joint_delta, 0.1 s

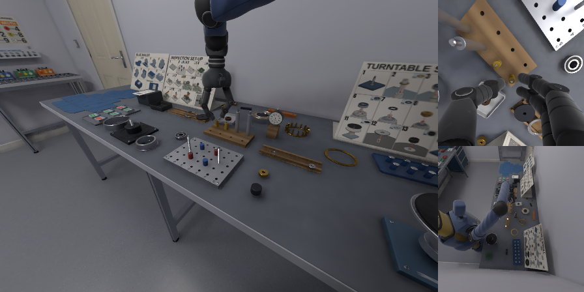R joints 143 14 -128 98 -62 48 69, 738 -30 74, -1 0 -100, -15 99 0, 23, tips 0 -23 176, 15 22 178, -15 22 178. Torso joints 279. Base. Head -3 34. Camera 143 -7 313, 83 -4 -56, -5 -100 0

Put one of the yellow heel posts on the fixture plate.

R487507505515506476514501t500499501i500500500m500500500
